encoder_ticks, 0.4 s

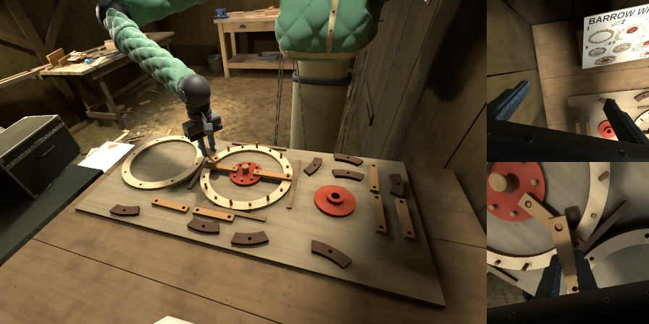R joints 75 56 -102 121 -112 74 9, 603 -245 80, 1 0 -100, 87 -50 1, 21. L joints 120 -22 128 81 66 63 119, 947 375 431, 20 2 -98, -24 -97 -7, 110. Torso joints 871. Camera 1092 141 531, -68 -36 -64, -40 91 -9
2897,2689,889,3429,776,2888,2151,21,3416,1792,3507,2975,2795,2760,3397,110,871

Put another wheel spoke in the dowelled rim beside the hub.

2859,2642,898,3484,732,2920,2353,0,3417,1791,3507,2975,2795,2760,3397,110,871
